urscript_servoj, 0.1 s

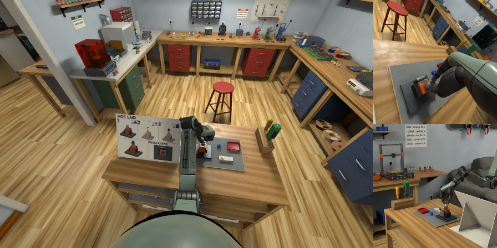R joints 13 25 93 -30 -94 48, 656 -221 139, 0 0 -100, 36 -93 0, 0, tips 20 42 148, 22 71 150, 8 52 84, -13 48 75. Torso joints 723. Base. Camera 110 -14 865, 69 -12 -71, -17 -98 0
servoj([0.2182, 0.4355, 1.6164, -0.5251, -1.6445, 0.8339])
rq_move(254)
set_thumb([0.020, 0.042, 0.148])
set_index([0.022, 0.071, 0.150])
set_middle([0.008, 0.052, 0.084])
set_ring([-0.013, 0.048, 0.075])
set_torso([0.723])
set_base([0.000, 0.000, 0.0000])

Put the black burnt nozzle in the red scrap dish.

servoj([0.2543, 0.4005, 1.6744, -0.4230, -1.5724, 0.6435])
rq_move(255)
set_thumb([0.021, 0.053, 0.145])
set_index([0.023, 0.060, 0.146])
set_middle([0.008, 0.052, 0.080])
set_ring([-0.013, 0.048, 0.072])
set_base([0.000, 0.000, 0.0001])
